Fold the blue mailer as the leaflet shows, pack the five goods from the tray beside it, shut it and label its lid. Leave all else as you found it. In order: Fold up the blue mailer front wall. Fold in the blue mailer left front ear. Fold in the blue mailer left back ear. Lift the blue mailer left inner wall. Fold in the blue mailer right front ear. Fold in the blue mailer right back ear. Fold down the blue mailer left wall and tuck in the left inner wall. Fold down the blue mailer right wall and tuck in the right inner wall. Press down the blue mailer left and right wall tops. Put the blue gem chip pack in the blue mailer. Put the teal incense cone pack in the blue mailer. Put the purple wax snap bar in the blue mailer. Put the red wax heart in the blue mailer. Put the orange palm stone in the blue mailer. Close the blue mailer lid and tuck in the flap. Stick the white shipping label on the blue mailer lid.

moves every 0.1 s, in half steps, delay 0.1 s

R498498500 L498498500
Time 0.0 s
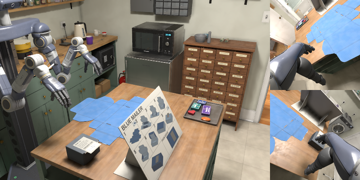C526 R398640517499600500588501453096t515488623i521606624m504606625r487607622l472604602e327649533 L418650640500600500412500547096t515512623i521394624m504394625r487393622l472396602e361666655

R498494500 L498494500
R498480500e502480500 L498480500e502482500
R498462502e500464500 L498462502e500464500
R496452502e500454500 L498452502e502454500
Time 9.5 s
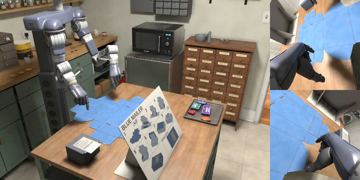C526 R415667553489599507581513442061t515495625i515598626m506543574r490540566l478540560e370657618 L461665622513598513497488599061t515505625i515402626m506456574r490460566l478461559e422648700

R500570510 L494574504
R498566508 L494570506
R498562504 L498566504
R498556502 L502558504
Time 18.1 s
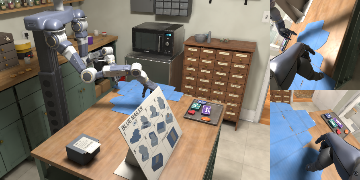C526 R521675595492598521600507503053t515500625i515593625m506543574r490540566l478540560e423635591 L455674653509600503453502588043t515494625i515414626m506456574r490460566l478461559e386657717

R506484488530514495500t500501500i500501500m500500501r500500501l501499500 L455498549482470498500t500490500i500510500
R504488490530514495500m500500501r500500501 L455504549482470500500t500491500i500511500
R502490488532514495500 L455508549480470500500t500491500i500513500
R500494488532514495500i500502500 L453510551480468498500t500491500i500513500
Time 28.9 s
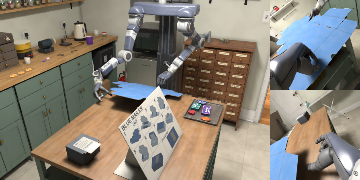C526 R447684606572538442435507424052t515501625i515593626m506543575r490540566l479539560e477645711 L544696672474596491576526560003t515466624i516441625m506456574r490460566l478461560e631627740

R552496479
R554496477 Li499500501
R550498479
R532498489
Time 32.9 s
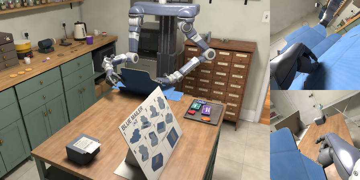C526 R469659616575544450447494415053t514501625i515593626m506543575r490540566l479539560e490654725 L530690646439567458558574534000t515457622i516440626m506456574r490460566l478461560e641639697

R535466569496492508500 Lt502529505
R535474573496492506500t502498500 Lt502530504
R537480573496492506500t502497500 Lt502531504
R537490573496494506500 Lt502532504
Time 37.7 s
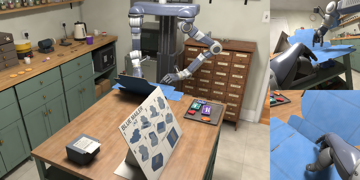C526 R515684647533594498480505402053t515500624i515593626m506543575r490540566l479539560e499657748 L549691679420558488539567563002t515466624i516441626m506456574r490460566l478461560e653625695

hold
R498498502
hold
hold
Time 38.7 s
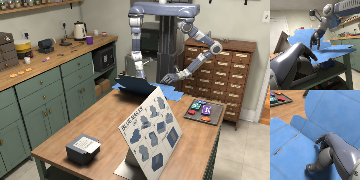C526 R516685646534594497480504402053t515500624i515593626m506543575r490540566l479539560e499657748 L550691679420558488539567563002t515466624i516441626m506456574r490460566l478461560e653625695

R488520484t500512500i500489500 L494502494t500517500i500483500
R486522482498498500500t500512500i500489500 L492502490500498500500t500518500i500482500
R490522484t500511500i500489500 L492502488500498500500t500513500
R496522492500498500500t500510500i500488500 L490500486
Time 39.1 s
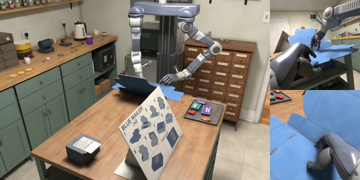C526 R514690641534594497482504402033t515513624i515580626m506543575r490540566l479539560e498657745 L548692676420558486538567564029t515483624i516423626m506456574r490460566l478461560e652626695

R498524502t500509500i500488500 L490498482
R502530508t500509500i500488500 L488492476
R502532512t500509500i500487500 L486482474
R502534512t500511500i500485500 L486462474504498496500e514482494
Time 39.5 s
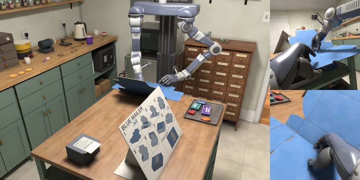C526 R513690640534594495482501402025t515519625i516574627m506543575r490540566l479539560e498657745 L546690672420558486538567564032t515486624i516422626m506456574r490460566l478461560e652627694

Rt500513500i500490499 L486448472510498492500
Rt499513499i500487498 L481446462516500490500t499496500
Rt500520495i503472492m500500498r500500498l500501499 L475450450520500488500t499492500
Rt502534487i506456483m500500497r500500497l500500498 L469460441520498488500t498489500
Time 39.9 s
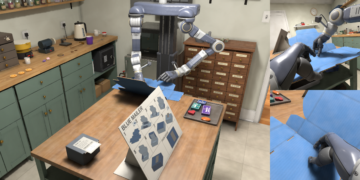C526 R513690640534594494482500402017t517527626i515574628m506543575r490540566l479539560e498657745 L543681667424564492542558570040t517494624i516422626m506456574r490460566l478461560e655622694

Rt503538480i509446473m500500497l501500497 L467474437518498490500t497487500
Rt502526485i508454474m500500497r500500497l501500497 L469490439518500490500t498490500
Rt501514492i506469482m500500497r500500497 L469506439514500492500t498489500
R498500500500500500500t501508496i505474486m500500497r500500497l500500497 L498500502500500500500t497480500
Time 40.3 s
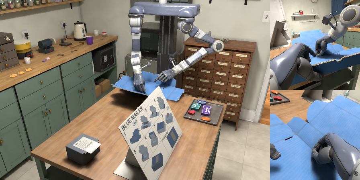C526 R513691639533594494481500402000t518549617i517556624m506544571r490540563l479539556e498657744 L538677656430571502546543577046t517500624i516421626m506456574r490460566l478461560e654623697

Rt500506498i504477489m500500497r500500497 L508494522t495471500
Rt500509496i504477488m500500497l500501498 Lt496474498
Rt501512495i505477488m500500497r500501498 Lt499485497
Rt501513494i505476487l500501499
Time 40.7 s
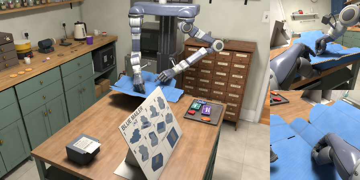C526 R512690638533594493481499402000t518547619i517554624m506544567r491540559l479540554e498658744 L539677657430571502547544577028t514482625i516421626m506456574r490460566l478461560e654623697

Rt498487506i499505502m500500504r499500503l500500503 Lt500490498
R504510508t497486506r499500504 L494506492t500493499
R508518514506498498500l500499503 L484514472502498500500t500494499
R512530518510498498500t498487504i499503500m500500502r500500502l500500502 L475520452506498498500t500495499
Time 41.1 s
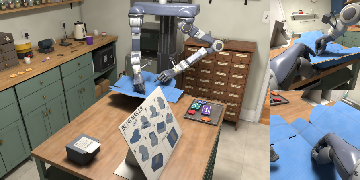C526 R512689639533594493481499402000t517545621i516558625m506544570r490540562l479540556e498657744 L539677656430571502547544577028t514482624i516421626m506456574r490460566l478461560e654623697

R514538522512496498500t498485505m500500502r500500502l500500502 L469520437508496498500t500491499
R516544526512496498500t498485504m500500502r500500502 L471516438506496500500t500482499
Rt498485504m500500502r500500502l500500502 L479506454502496502500t499473499
R514544518t497485503i501493499m500500502r500500502 Lt498466498
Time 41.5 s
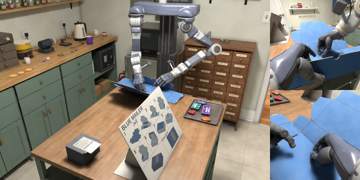C526 R513690640533594493481499402002t516539623i514568626m507544573r490540565l478540558e498657745 L535682648433573508549536580051t517505624i516421626m506456574r490460567l478461560e649630691

Rt497485503i502489498 Lt498461497
R514544518t497485503i502488498 L488496482t498458496
Rt496484503i502486498 Lt498455494
Ri502485497 Lt499454494
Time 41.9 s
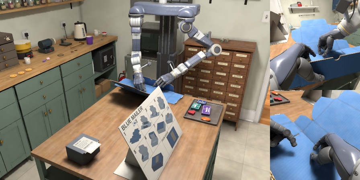C526 R513690640533594493481499402002t516538623i515567627m507544574r490540566l478540559e498657745 L535682647433574508549536580049t515503624i516421626m506456574r490459566l478461560e649630691

Rt497483503i502485497 Lt500453493
Ri502484496l501499500 Lt500453492l501501500
Rt498481504i502488497 Lt502454492
Rt499478505 Ll502501500
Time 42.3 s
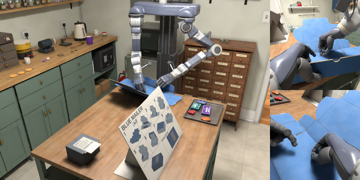C526 R513690640533594494482500402000t513542622i516554624m507544574r490540566l479539559e498657745 L535683647433574508549536579043t509497624i516421626m506456574r490460566l478460560e649630690

Rt500474505i501497498 Lt507457492
Rt500472505i500498499 Ll502502500
Rt501470505i500499499 Lt508457492
Rt501468506i500499500 Lt509458492
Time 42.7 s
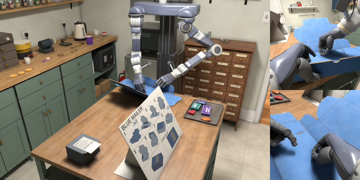C526 R513690640533594495482501402000t514543622i517554624m507544574r490540566l479539559e498657745 L535683647433574508549536579042t509496624i516421626m506456574r490460566l479460560e649630690

Rt501466505i499500500 Lt509458492
Rt501465505i499501500 L488488492t510458492
Rt502463505i499502501 L496488506490500510500
Rt502462505i499503501 L504486520484508516500t510459492
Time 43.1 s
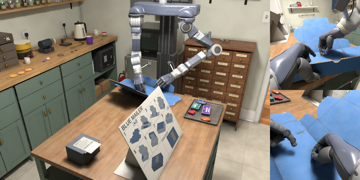C526 R513690640533594495482501402000t514542622i516555624m507544574r490540566l479539559e498657745 L536683647433574507549537579040t509494624i516421626m506456574r490460566l479461559e649630690

Rt502460504i499504501 L508478526482514516500t511462493
Rt502459503 L506466526484516516500t512467493e513454438
Rt501459502 L496458516490516514500t511472493e505460442
Ri500501500 L486458500496514508500t510474494
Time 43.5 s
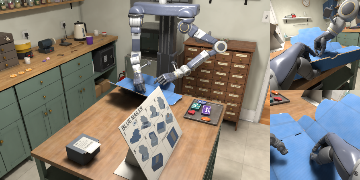C526 R512689639534594495482501402000t518536623i516559625m507544574r490540566l479539559e498657744 L538679653428569509557550565027t513481624i516421626m506456574r490460566l479461560e653617671

Rt498463502 L472464482502512502500t510476494
Rt498464503 L465472467506508500500t509477495e487500468
Rt498465503 L470478474506502500500t509475495e490508488
Rt498466504 Lm500501499l499499500
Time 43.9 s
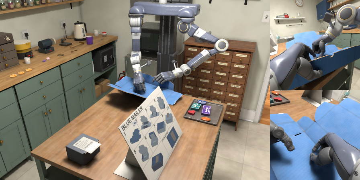C526 R512688639534594495482501402000t516536622i516559625m507544574r490540566l479539559e498657744 L535676649431570517563547562036t516490624i516421626m506455575r490460566l480462560e652614663

Rt499467504 Lt506470495
Rt498476502 Lt501478495
Rt496482501 Lt498493498
Rt495484501i499502501 Lt496500500
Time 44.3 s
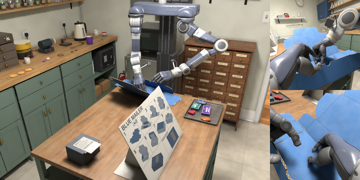C526 R513690640535594497482503402012t518524627i516558625m507544574r490540566l479539559e498657744 L532673649430569517562548563008t522462620i516421626m506456574r490460566l478461560e651615663

Rt494487500 Lt494517504
Rt493489500 Lt494521504
Rt493491500i499502501 Lt496518503
Rt492493500 Lt498510501
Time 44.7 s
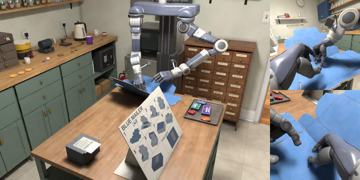C526 R513690640535594497482503402012t518524626i516558625m507544574r490540566l479539559e498657744 L532674648430569516561548563024t516478624i516421626m506456574r490460566l478461560e651615664

Rt492496500i499503501
Rt491498499 Lt499501500i499501500
Rt491500499 L516482518492502506500t500502500i500498500e516488520
Rt491501499i500503500 L537458541484506512500i500498500e535466539
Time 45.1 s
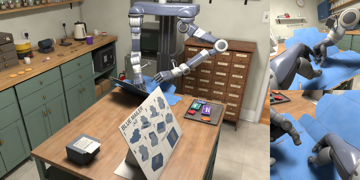C526 R513690640534594496481502402012t518525626i516559626m507544574r490540566l479539559e498657745 L534672650428568515561550561031t515485625i515422626m506456574r490460566l478461560e652614666

Rt490504499 L547460553482508512500t500502500
Rt490505499 L545484555482506510500
Rt490505498 L535514545486504510500e513496536
Rt491506498 L525538532490504506500
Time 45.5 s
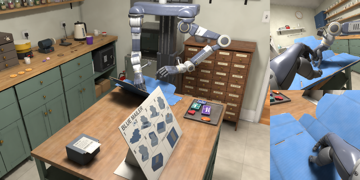C526 R514690641534594496482502402010t516528625i515562626m507544574r490540566l479539559e498657745 L543668661424564509558563552033t515487625i515420626m506456574r490460566l478461560e659609675

Rt491507498i500499500 L508546512
Rt491508498 L490542490500502498500
Rt491509498i500498500 L476530472506502494500
Rt490510497 L469516461510500488500
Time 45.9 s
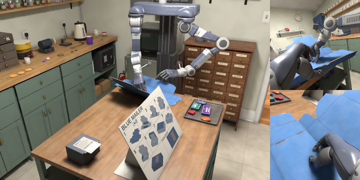C526 R514690641534594496482502402009t516529625i515562626m507544574r490540566l479539559e498657745 L543676661424565510560562550033t515487625i515420626m506456574r490460566l478461560e656614673

Rt490511497i500497500 L461504453514500482500
Rt490512497 L457494449518500478500
Rt491513497i500496500 L455494447516500480500
Rt491514496 L453502445512498484500t499497500
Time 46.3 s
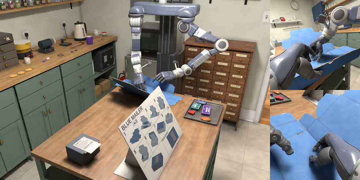C526 R514690641534594496482502402008t515530625i515562626m507544574r490540566l479539559e498657745 L534676651434573518568547556037t516490625i515420626m506456574r490460566l478461560e651614663

Rt492514495i501495499 L455518445510498488500t498495500
Rt492514495 L459532449506500490500
Rt494511496 L471528466504500494500t497492500
Rt497504499 L486514484t496490499
